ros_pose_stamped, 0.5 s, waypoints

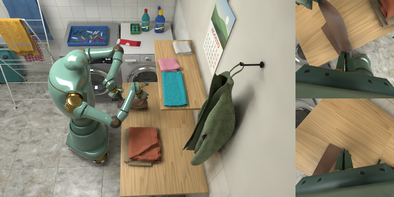R 588 -66 1004, 43 20 -88, 70 -69 18, 3. L 385 -64 1004, 37 1 -93, -62 -74 -25, 5. Base. Camera 490 -1166 2450, 6 60 -80, 100 -6 3
right_pose: {position: {x: 0.5876, y: -0.0655, z: 1.0044}, orientation: {x: -0.886, y: -0.396, z: -0.242, w: 0.004}}
right_gripper: {position: 0.0035}
left_pose: {position: {x: 0.3847, y: -0.0641, z: 1.0045}, orientation: {x: -0.918, y: 0.351, z: -0.174, w: 0.070}}
left_gripper: {position: 0.0049}
base: {forward: 0.0000, left: 0.0000, turn_left: 0.000}

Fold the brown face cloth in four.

right_pose: {position: {x: 0.5880, y: -0.1119, z: 0.9763}, orientation: {x: -0.886, y: -0.394, z: -0.244, w: 0.015}}
right_gripper: {position: 0.0000}
left_pose: {position: {x: 0.3849, y: -0.1089, z: 0.9779}, orientation: {x: -0.914, y: 0.351, z: -0.191, w: 0.073}}
left_gripper: {position: 0.0066}
base: {forward: 0.0002, left: 0.0001, turn_left: 0.000}
